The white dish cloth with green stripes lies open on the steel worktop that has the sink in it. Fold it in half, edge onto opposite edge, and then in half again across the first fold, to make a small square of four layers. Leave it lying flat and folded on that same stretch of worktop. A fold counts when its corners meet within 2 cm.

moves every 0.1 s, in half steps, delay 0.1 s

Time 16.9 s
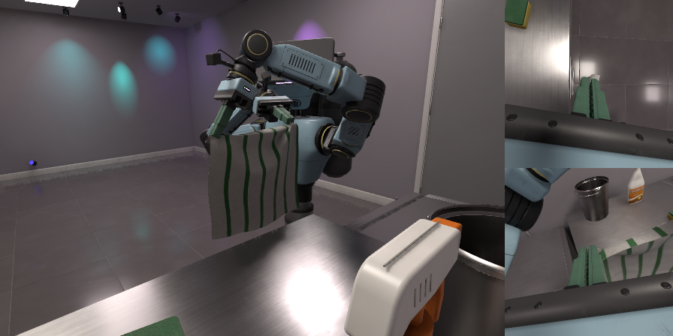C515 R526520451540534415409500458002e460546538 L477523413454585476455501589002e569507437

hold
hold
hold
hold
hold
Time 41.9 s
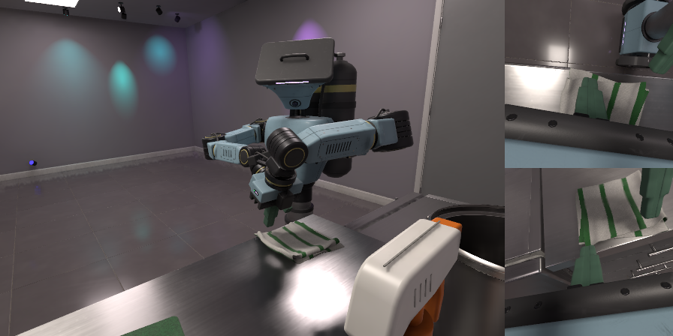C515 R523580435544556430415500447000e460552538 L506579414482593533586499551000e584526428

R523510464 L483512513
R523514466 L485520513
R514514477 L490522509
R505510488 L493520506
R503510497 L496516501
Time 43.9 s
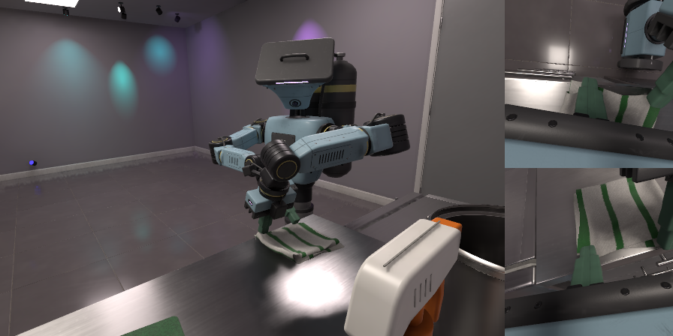C515 R528585428544555429415500447000e468556533 L503586417481593532586500551000e582529428

R512504499
R512506499
R510504499
R508504500
hold
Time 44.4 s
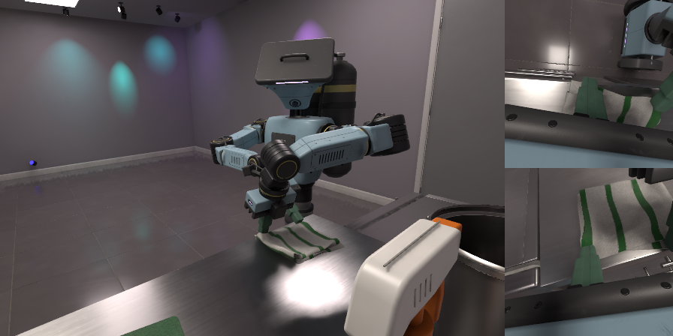C515 R530585428544555429415500447000e469555532 L503586417481593532586500551000e582529428

hold
hold
R502498499
R502490499502500501510 L501498498500500500510
R497468505502500501507 L505468494500500500507
R489450514502500501520 L511436488500500500517
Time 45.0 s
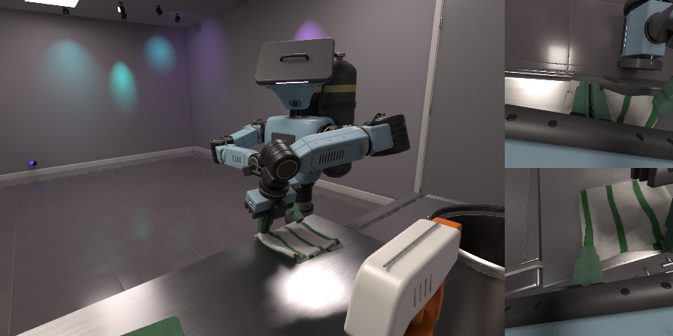C515 R530584428544557430415501447004e469555532 L503585417481593533586499551009e582529428

R480448523502500501500 L528426473
R475456528506500505529 L545434453500500500531
R472462527508500506500 L555444444
R471462529510500505517 L555446444500500500519
R469462530509500503500 L553444445
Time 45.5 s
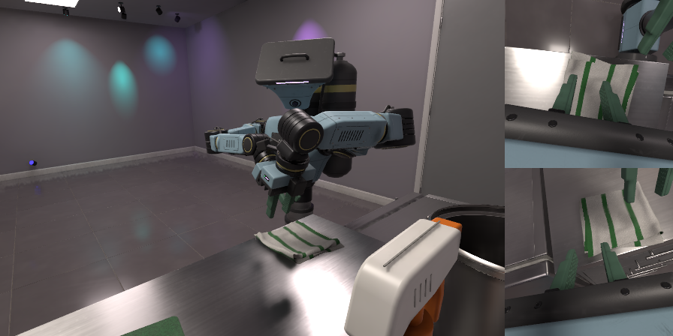C515 R524571435542561433415500447042e463546535 L513568407481593533586500551042e586525429

R471462529509500503510 L553444445500500500511e500480506
R478472523507500504500 L545454455
R484478517506500505500 L532466468
R490488509 L516484483
R497496503 L505496494
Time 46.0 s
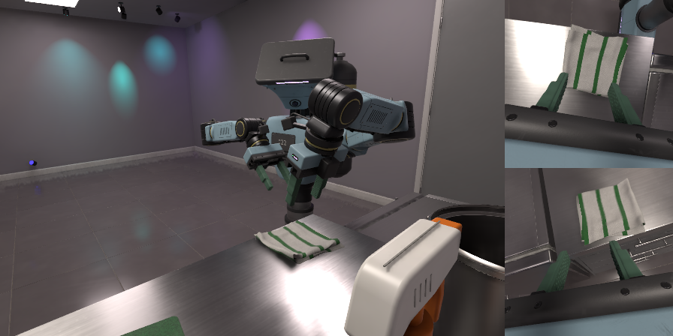C515 R518563441539567437415500448060e459539539 L525556395480592533586500551060e586521430

hold
hold
hold
hold
hold
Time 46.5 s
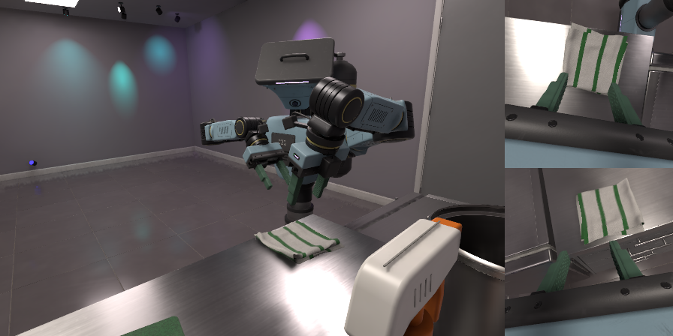C515 R518563441539567437415500448060e458539539 L525556395481593532586500551060e586521430

hold
hold
hold
hold
hold
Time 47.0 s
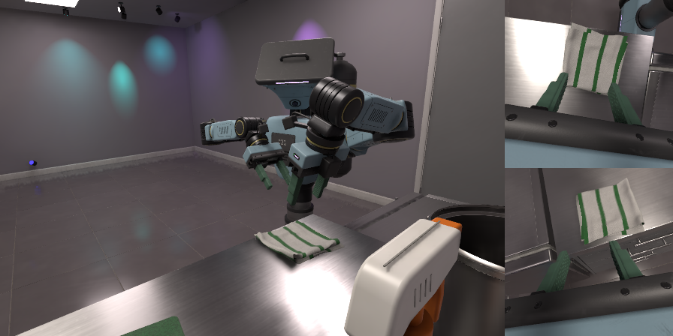C515 R518563441539567437415500448060e458539539 L525556395481593532586500551060e586521430

done
